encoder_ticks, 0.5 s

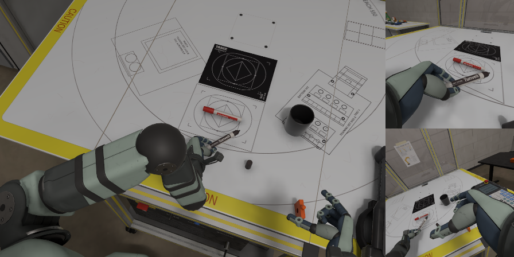R joints 135 29 33 94 -14 -17 22, 577 -21 313, -17 88 -44, 98 12 -13, 58, tips 13 -8 104, 13 87 104, 5 37 63, -8 34 55. L joints 117 -7 13 111 59 19 133, 530 286 54, 73 5 -68, 11 -99 5, 6, tips 13 -25 104, 13 -50 105, 5 -37 54, -9 -36 48. Torso joints 693. Camera 294 -71 944, 21 43 -88, 90 -44 0
3583,2380,2426,3122,1887,1858,2293,58,13,-8,104,13,87,104,5,37,63,-8,34,55,3376,1964,2199,3316,2721,2264,3557,6,13,-25,104,13,-50,105,5,-37,54,-9,-36,48,693

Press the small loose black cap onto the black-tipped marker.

3515,2378,2448,3199,1869,2016,2325,30,13,12,105,13,66,105,5,37,63,-9,34,56,3414,2002,2130,3426,2590,2552,3412,0,13,-32,102,14,-43,103,5,-37,54,-9,-36,48,693
